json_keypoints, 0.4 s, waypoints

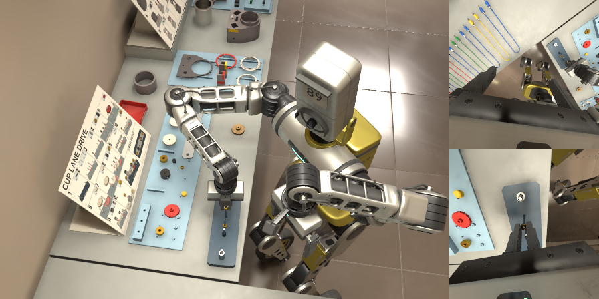R 313 -86 94, 0 0 -100, -85 53 0, 12. L 331 231 474, 0 0 -100, 0 -100 0, 110. Base. Camera 714 584 1482, -30 -50 -81, -85 52 -1
{"right": {"points": [313.0, -85.2, 213.6, 326.4, -94.1, 93.6, 299.6, -77.3, 93.5]}, "left": {"points": [331.2, 231.4, 594.1, 331.2, 166.4, 474.1, 331.2, 296.4, 474.1]}, "base": [0.0, 0.0, 0.000]}

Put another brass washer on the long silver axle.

{"right": {"points": [312.4, -84.5, 203.1, 320.9, -90.3, 83.1, 304.0, -79.6, 83.0]}, "base": [-0.1, 0.0, 0.000]}
